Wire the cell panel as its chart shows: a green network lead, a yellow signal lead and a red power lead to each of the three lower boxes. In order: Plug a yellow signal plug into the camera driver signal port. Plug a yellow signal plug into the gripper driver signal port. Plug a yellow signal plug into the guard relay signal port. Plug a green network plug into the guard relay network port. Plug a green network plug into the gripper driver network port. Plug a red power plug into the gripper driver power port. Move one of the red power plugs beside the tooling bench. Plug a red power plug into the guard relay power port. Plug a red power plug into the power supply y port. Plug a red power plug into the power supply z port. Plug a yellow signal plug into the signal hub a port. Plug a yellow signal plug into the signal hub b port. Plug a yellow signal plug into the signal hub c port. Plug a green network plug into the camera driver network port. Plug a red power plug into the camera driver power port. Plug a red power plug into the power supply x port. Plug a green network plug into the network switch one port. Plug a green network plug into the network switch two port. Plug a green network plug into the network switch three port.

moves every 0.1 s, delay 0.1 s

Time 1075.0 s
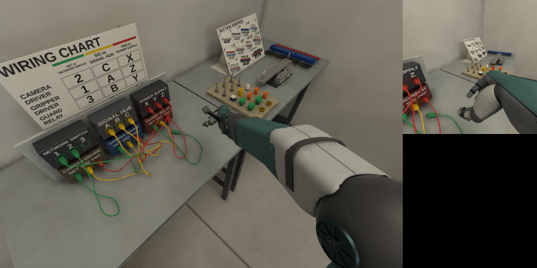C548 R509629379442574533550500587016t515525625i515569625m507544574e544548261 E553549

B537501520
R500499499 B532501518
B527501514
R501500500 B521500510
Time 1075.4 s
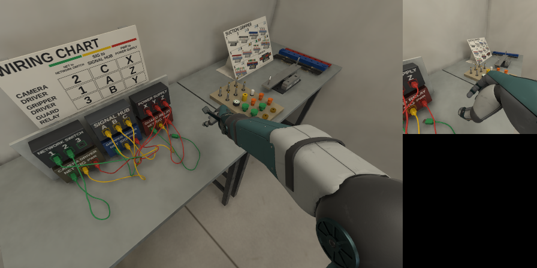C548 R510629379442574533550500587016t515525625i515569625m507544574e544547261 E553549

B516500507
B510500505
hold
hold
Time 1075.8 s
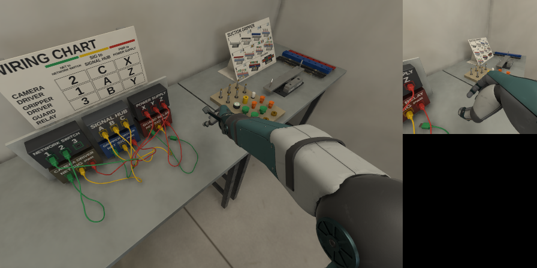C548 R510629379442574533550500587016t515525625i515569625m507544574e544548261 E553549

hold
R499504501
R497510503
R494518504500499500500
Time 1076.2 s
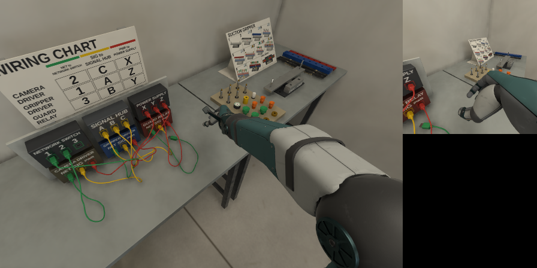C548 R510629379442574533550500587016t515525625i515569625m507544574e544548261 E553549

R492523506
R490529507500498499500
R488532507500498499500
R487532507500498500500
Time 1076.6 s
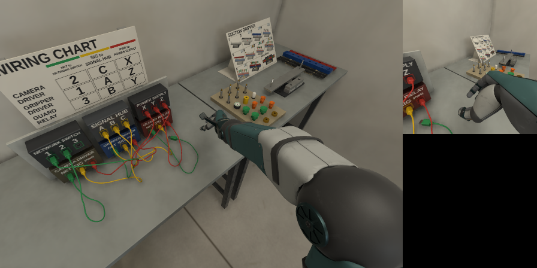C548 R506639382442575532548500588016t515525625i515569625m507544574e542552267 E553549

R488531506500498500500
R488530506500498500500
R486531507500498500500
R484531507500498500500
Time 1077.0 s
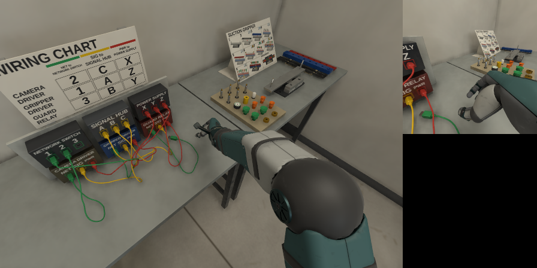C548 R501652384441575530545500589016t515525625i515569625m507544574e538560274 E553549

R482529506500498500500
R483525505501498500500
R484522504501498500500
R487517503500498500500
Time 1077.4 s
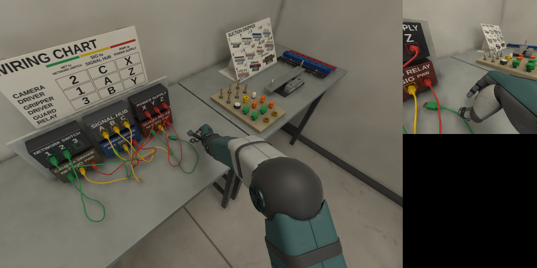C548 R494664387440575528542500591016t515525625i515569625m507544574e534569281 E553549

R490511503
R495505501
R498502500
hold
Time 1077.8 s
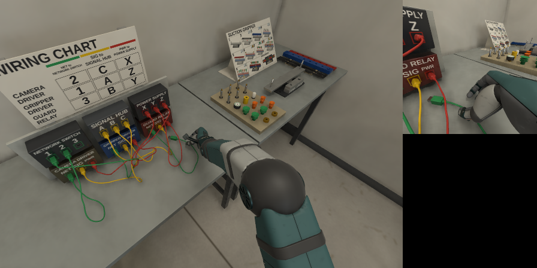C548 R490669388440575527541500591016t515525625i515569625m507544574e532574283 E553549

hold
hold
R499500500
R498501502501500500500
R496502503501499500500
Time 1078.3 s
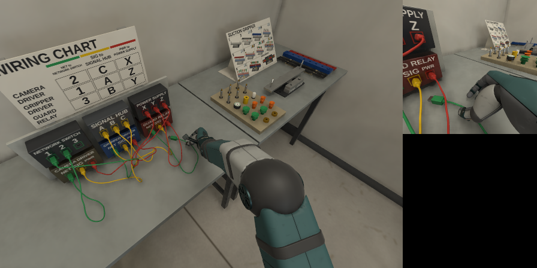C548 R489670388439575527540500591016t515525625i515569625m507544574e532574284 E553549

R495503502
R495503502
R494502502500499500500
R494501501
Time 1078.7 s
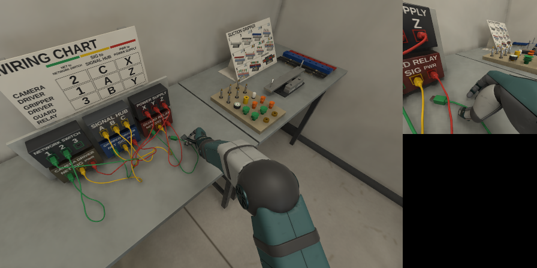C548 R487671389439575526539500592016t515525625i515569625m507544574e531576284 E553549

R494500501
R494500501
R494500502500499500500
R495499502
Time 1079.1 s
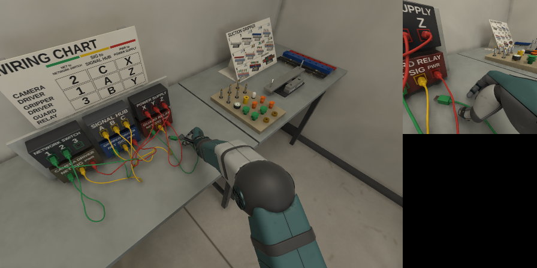C548 R484671390439575526538500592016t515525625i515569625m507544574e530577285 E553549

R495499501
R494499501500499500500
R494500501
R494500502
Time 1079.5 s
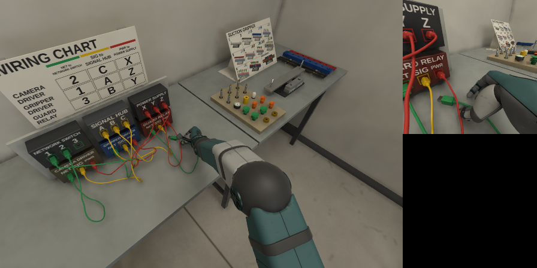C548 R482671391439575525537500593016t515525625i515569625m507544574e529578285 E553549

R494500502
R494500502500499500500
R495500501
R495500501
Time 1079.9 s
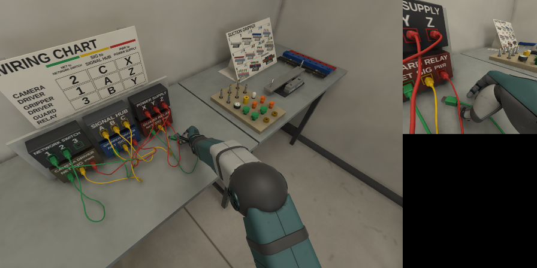C548 R480671391438575524536500593016t515525625i515569625m507544574e528580285 E553549

R495499502
R495499502500499500500
R494499501
R494499501
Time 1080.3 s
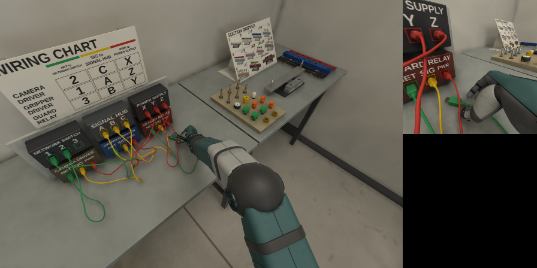C548 R477671392438575523535500594016t515525625i515569625m507544574e527581286 E553549

R494500501
R495501501500499500500
R494500501
R494499501
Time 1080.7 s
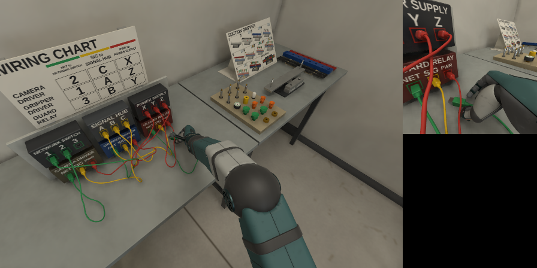C548 R475671392438575523534500594016t515525625i515569625m507544574e526582286 E553549

R494499502500499500500
R495500502
R495500501
R496500501
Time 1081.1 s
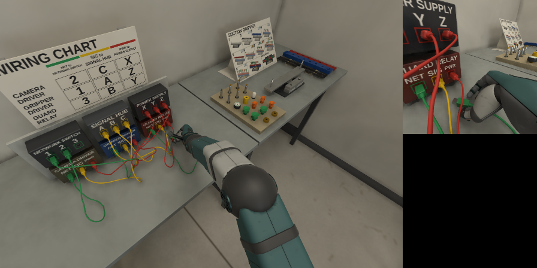C548 R472671393438575522533500594016t515525625i515569625m507544574e525583286 E553549

R497500501
hold
hold
hold
R500501500501500500500
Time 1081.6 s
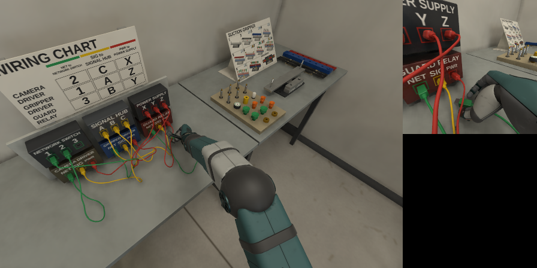C548 R471671393438575522533500594016t515525625i515569625m507544574e524584286 E553549

R500502500t500506500i500496500
hold
Ri500496500
Rt500505500i500496500
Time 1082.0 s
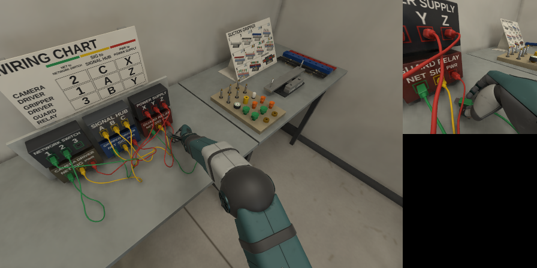C548 R471672394437575522533499594010t515530625i515566625m507544574e524585286 E553549

Rt500505500i500496500
Rt500505500i500496500
Rt500505500i500495500
Rt500504499i500496499
Rt501507498i501494498m500500497
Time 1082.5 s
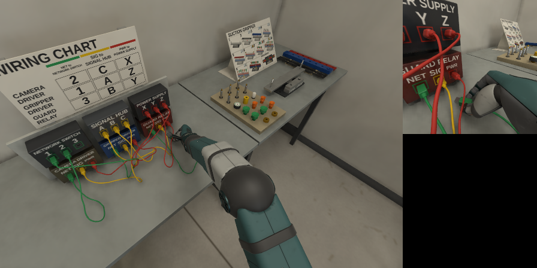C548 R471672394437575522533499594004t515534625i515562626m507544574e524585286 E553549

Rt501508498i501493498
Rm500500497
Rm500500497
hold
hold
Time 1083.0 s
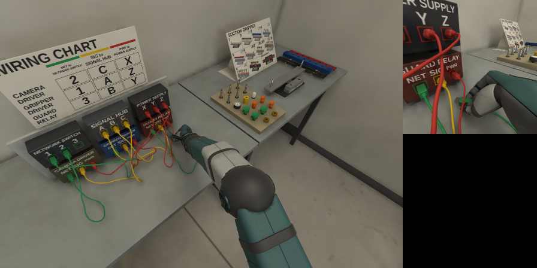C548 R471672394437575522533499594003t515535625i515562626m507544569e524585286 E553549

Rt501516494i502485495m500500499
Rt503528488i505473489m500500498
Rt505539479i508462479m500500497
Rm500500497
Rm500500497
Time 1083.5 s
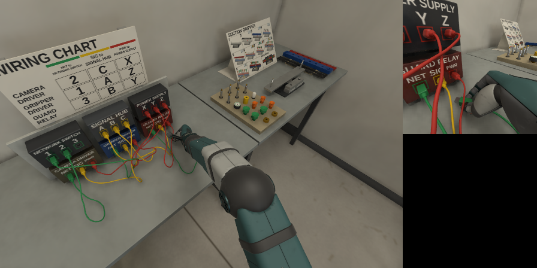C548 R471672394437575522533499594001t515537624i515561626m507544567e524585286 E553549

Rt506538479m500500497
Rm500501498
R503499499
R505499498499501500500
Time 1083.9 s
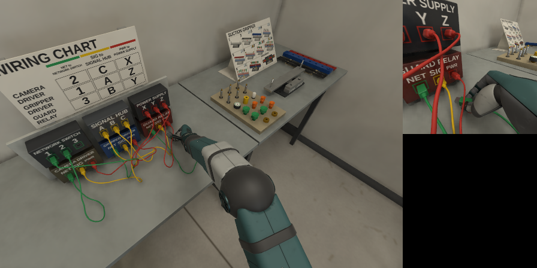C548 R471672393437575522533499594001t515537624i516561626m507545563e524585286 E553549

R506499498
R506499498500501500500
R506498498
R506498498500501500500
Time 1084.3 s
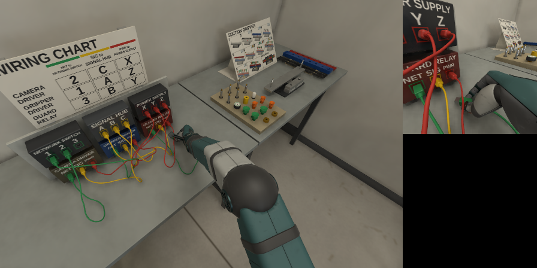C548 R474671393438575523534500594001t515537624i516561626m507545563e525583286 E553549

R506498498
R506499498
R506500498500501500500
R506500498
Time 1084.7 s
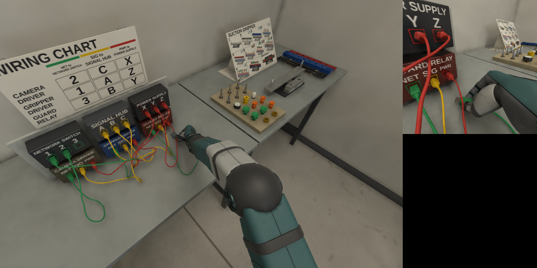C548 R476671392438575523535500594001t515537624i516561626m507545563e526581286 E553549

R505499498
R505499498500501500500
R506500498
R506499498
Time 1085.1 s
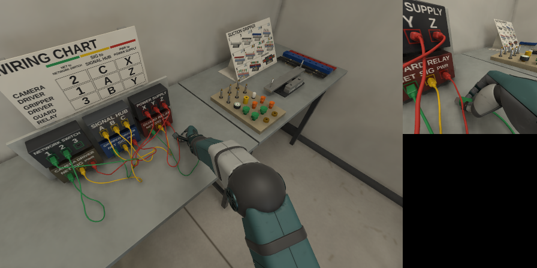C548 R478671391438575524536500593001t515537624i516561626m507545563e527580285 E553549

R506499498
R506499498500501500500
R506500498
R505499498
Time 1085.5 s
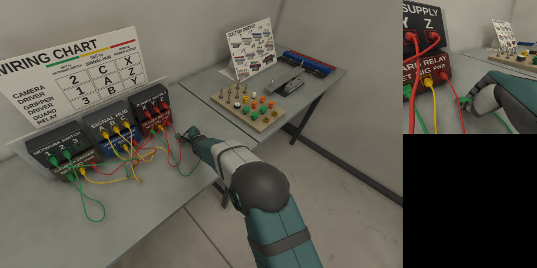C548 R481670391438575525537500593001t515537624i516561626m507545563e528579285 E553549

R505498498500501500500
R506498498
R506498498
R505498498
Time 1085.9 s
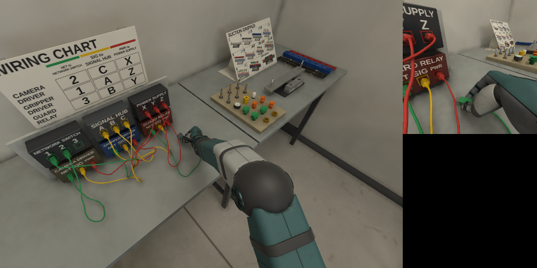C548 R483670390438575525538500592001t515537624i516561626m507545563e529577285 E553549

R505498499500501500500
R506499499
R506498498
R506497498
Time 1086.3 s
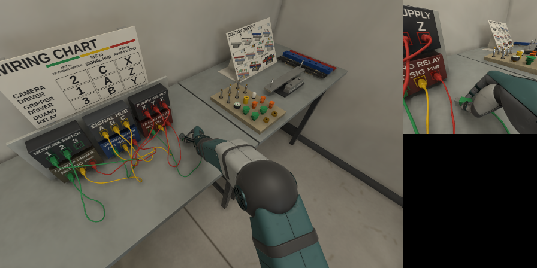C548 R485669389439575526539500592001t515537624i516561626m507545563e530576284 E553549

R505496499500501500500
R505497500
R505497499
R505497499
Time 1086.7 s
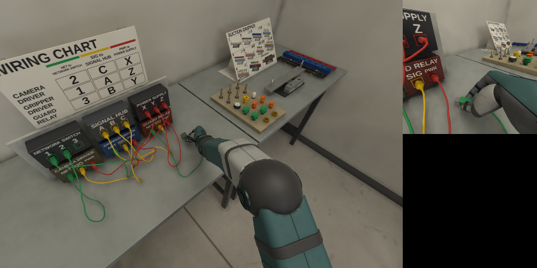C548 R488668389439575527540500592001t515537624i516561626m507545563e531575283 E553549

R505497499500501500500
R504496499
R504494500
R503494500
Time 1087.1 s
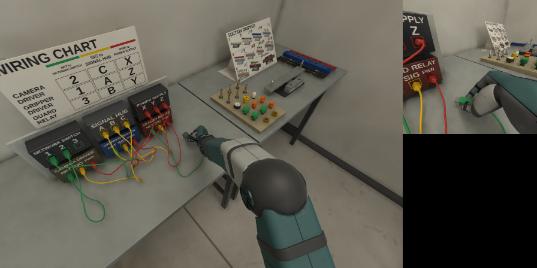C548 R489667389439575527541500591001t515537624i516561626m507545563e532573283 E553549

R503494499
R503495499
R503494500500501500500
R503494500
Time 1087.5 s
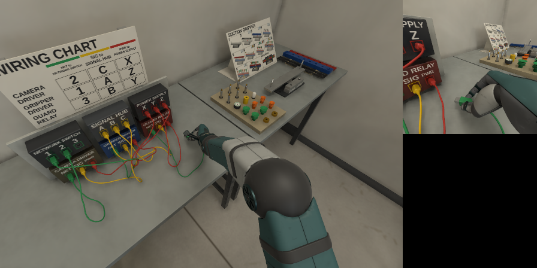C548 R491664389440575527541500591001t515537624i516561626m507545563e533571282 E553549

R502494500
R502494499
R502494500
R502494500
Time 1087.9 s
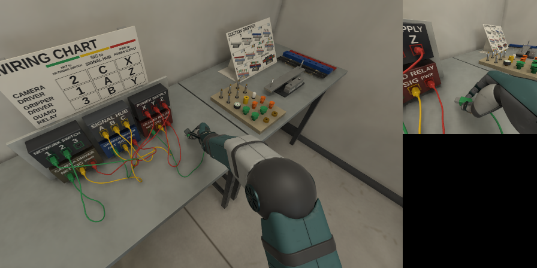C548 R492662389440575528542500591001t515537624i516561626m507545563e533570281 E553549

R501494500
R501494499
R501494499
R501493500
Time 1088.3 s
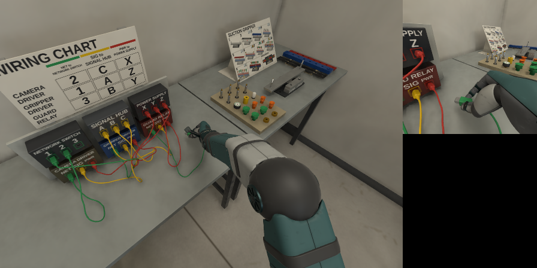C548 R492660389440575528542500591001t515537624i516561626m507545563e534568280 E553549

R501494500
R501494500
R501494500
R501493500
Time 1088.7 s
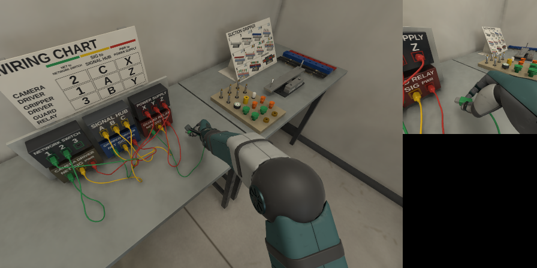C548 R492657389440575528542500591001t515537624i516561626m507545563e534567279 E553549

R501493500
R501493500
R500493500
R500494500
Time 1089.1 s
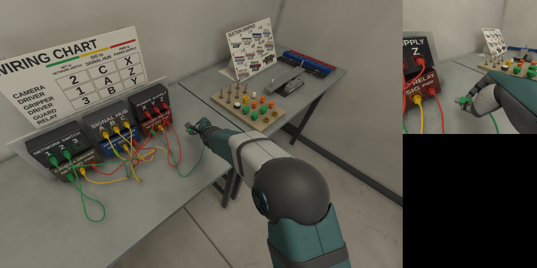C548 R493654389440575528542500591001t515537624i516561626m507545563e535566278 E553549

R500494499
R501494500
R501493500
R500493500
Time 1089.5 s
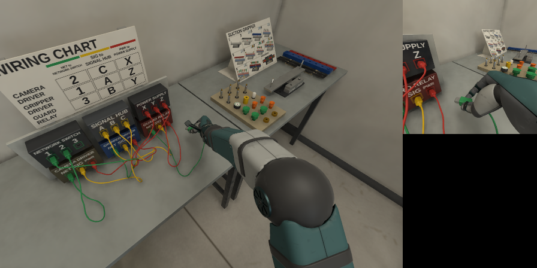C548 R493652389440575528542500591001t515537624i516561626m507545563e535565277 E553549

R500493500
R500494500
R501494500
R500494500
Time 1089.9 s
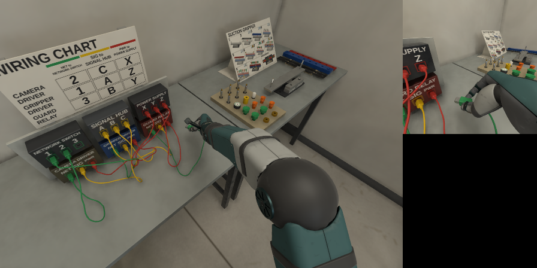C548 R493649389440575528542500591001t515537624i516561626m507545563e535563277 E553549

R500494500
R500494500
R500493499
R500493499
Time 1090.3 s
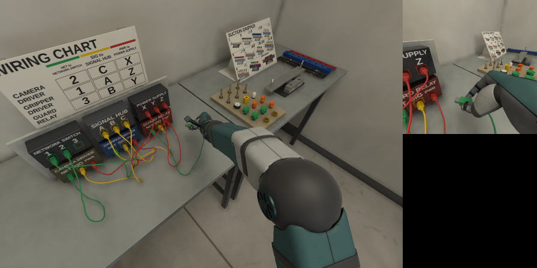C548 R493647389440575528542500591001t515537624i516561626m507545563e536562276 E553549

R500493500
R500494500499500500500
R501494500
R500494500
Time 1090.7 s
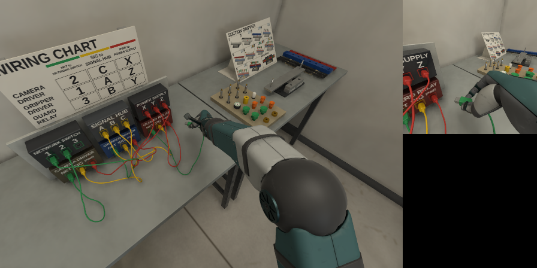C548 R493644389440575528542500591001t515537624i516561626m507545563e536561275 E553549

R500495500
R500495500
R500494500
R501493500
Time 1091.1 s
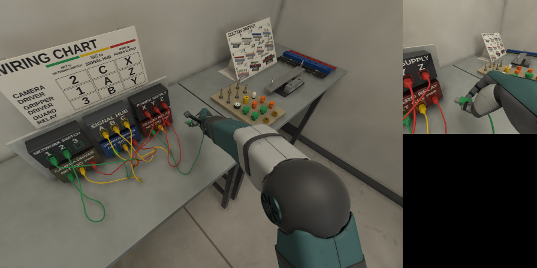C548 R493642389440575528542500591001t515537624i516561626m507545563e536560274 E553549

R501494501
R501494501
R500494500
R501494500
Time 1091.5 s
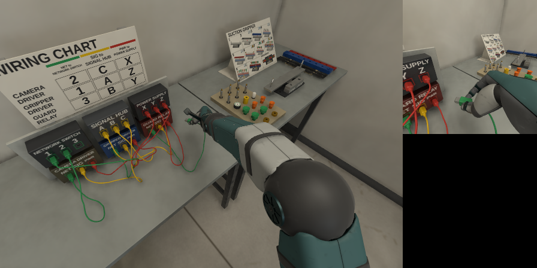C548 R493639389440575528542500591001t515537624i516561626m507545563e536560273 E553549

R501494499
R500494499
R499495499
hold
